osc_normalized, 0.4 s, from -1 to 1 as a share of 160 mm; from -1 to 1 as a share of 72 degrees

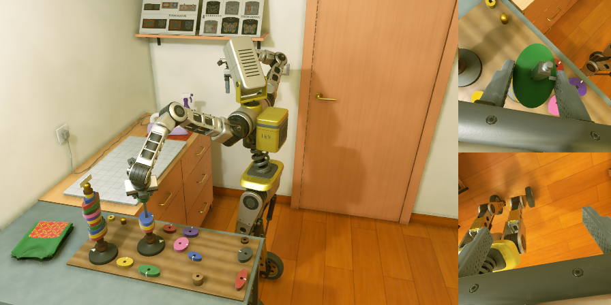R 272 -297 1256, 0 0 -100, 0 -100 0, 110. L 243 616 1116, 41 -45 -79, -74 -67 0, 49. Base. Camera -535 1504 1894, 37 -80 -47, -91 -41 -2

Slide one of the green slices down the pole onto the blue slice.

[0.000, 0.000, 0.000, 0.000, 0.000, 0.000, -1.00, -0.004, 0.002, -0.388, -0.035, -0.032, 0.002, 0.13, 0.000, 0.000, 0.000]
